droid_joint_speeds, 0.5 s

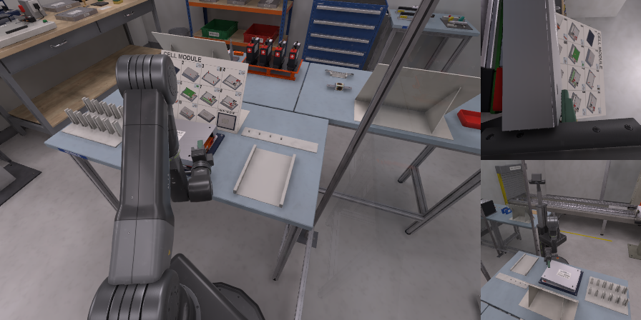R joints 48 65 112 -6 -85 86, 409 -446 64, 74 -67 -4, 8 3 100, 2. Torso joints 485. Base. Head -50 48. Camera -118 -63 667, 43 -51 -74, -77 -64 0

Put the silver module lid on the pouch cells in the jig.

[0.01, 0.00, 0.00, -0.01, -0.01, 0.01, 0.82, 0.000, 0.000, 0.000, 0.000, 0.00, 0.00]
